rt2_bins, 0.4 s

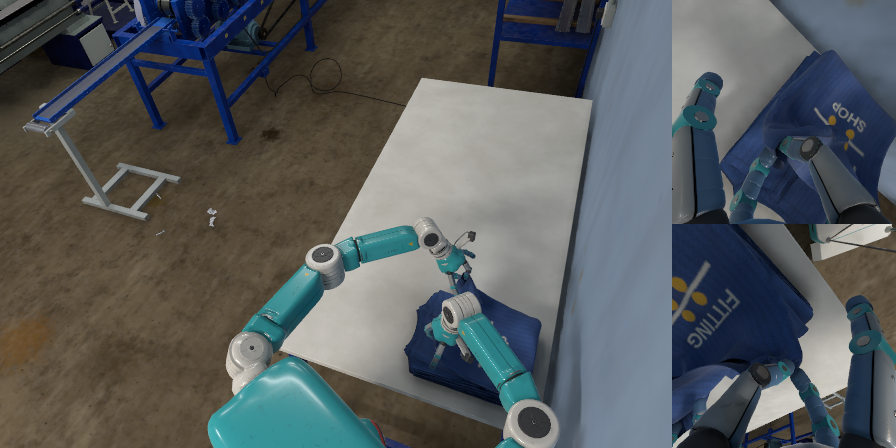R 475 79 210, 1 24 -97, -45 87 21, 0, tips 0 4 121, 76 0 122, 0 18 122, -75 0 122. L 682 166 204, 33 -44 -83, 32 -78 54, 0, tips 0 -2 121, 75 0 122, 0 -16 121, -75 0 122. Base. Camera -72 -335 1425, 38 56 -74, 76 -64 -11

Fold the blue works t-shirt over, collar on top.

0 125 136 118 123 127 128 255 128 128 128 128 128 128 128 128 128 128 128 128 125 135 117 131 132 128 255 128 128 128 128 128 128 128 128 128 128 128 128 128 128 128
